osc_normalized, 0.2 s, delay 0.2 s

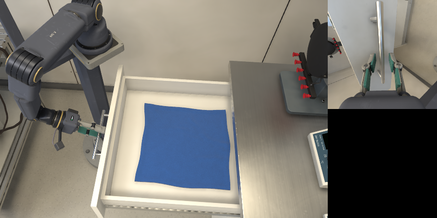R 319 -161 804, 61 62 -50, -35 -36 -87, 34. Camera 843 -337 1725, -40 38 -83, 66 75 2

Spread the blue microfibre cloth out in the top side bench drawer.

[-0.059, -0.065, 0.082, -0.009, 0.006, 0.007, 0.29]
